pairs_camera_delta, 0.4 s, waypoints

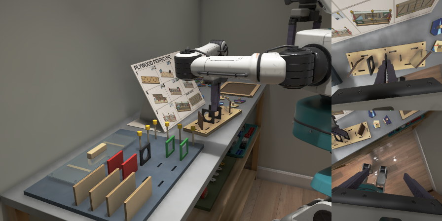R 557 -243 1204, 2 94 34, 88 -18 45, 128. L 213 -9 1266, 2 94 34, 61 -28 74, 5. Base. Camera 483, -2 -94 -34

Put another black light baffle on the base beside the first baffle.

R: position x=+1 y=-1 z=+0 | L: position x=-1 y=+1 z=+0 rotation rx=+0.0 ry=+0.0 rz=+0.1 grip=+15 | base forward=+0 left=+0 turn_left=+0.0
